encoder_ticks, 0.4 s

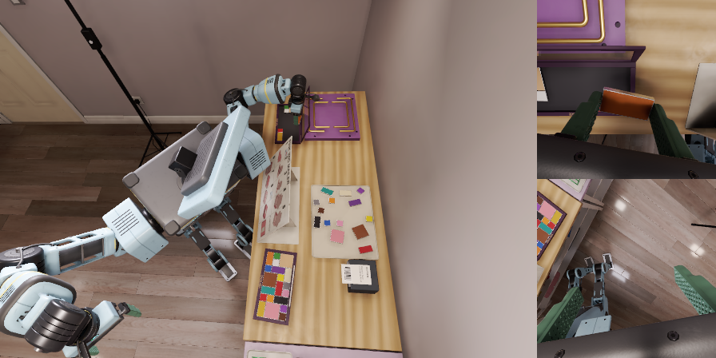R joints 25 134 31 89 138 -111 21, 358 -398 530, 0 0 -100, 0 -100 0, 110. L joints -52 27 98 116 86 -107 -8, -3 634 189, 0 0 -100, 50 -87 1, 58. Torso joints 413. Base. Camera 690 -109 1310, -41 30 -86, 69 72 -7
2333,3571,2396,3062,3613,782,2292,110,1460,2354,3166,3370,3031,829,1955,58,413,0,0,2048

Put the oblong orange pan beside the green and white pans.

2333,3572,2396,3061,3613,782,2292,110,1483,2265,3111,3256,2948,894,1862,54,413,0,0,2048
